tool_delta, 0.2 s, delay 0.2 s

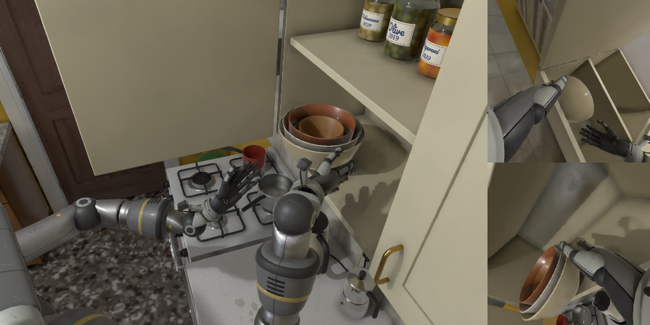R 154 490 629, -17 6 98, 96 25 15, 41, tips 57 74 72, 29 122 78, 4 132 82, -19 122 81, -41 104 69. L -4 628 682, 61 -60 -52, -43 31 -85, 25, tips 47 -87 62, 23 -120 82, 4 -128 86, -15 -121 82, -34 -103 72. Camera 1192, 0 62 78, 100 0 0

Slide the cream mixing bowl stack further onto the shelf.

R471409527487511488500t500500500i500500500m500500500r500502498l500500500 L485529465500500500501t500500500i499500500m500499500r500500500l500500500
